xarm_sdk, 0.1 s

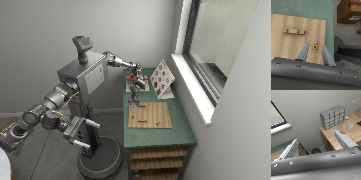R 461 -475 556, 93 21 -31, 21 -98 -1, 110. L 375 168 87, 14 -48 -87, -96 -29 0, 40. Base. Camera 853 -840 1229, -33 71 -62, 91 42 0
right.set_servo_cartesian([461.3, -475.1, 555.7, -177.5, -71.7, 10.0])
right.set_gripper_position(850)
left.set_servo_cartesian([375.1, 167.6, 86.9, 179.9, -29.7, -73.3])
left.set_gripper_position(311)
base.move(0.0, 0.0, 0.0)

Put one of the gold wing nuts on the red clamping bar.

right.set_servo_cartesian([460.4, -473.7, 556.5, -177.7, -71.7, 10.2])
left.set_servo_cartesian([373.5, 169.4, 70.3, 180.0, -29.9, -73.2])
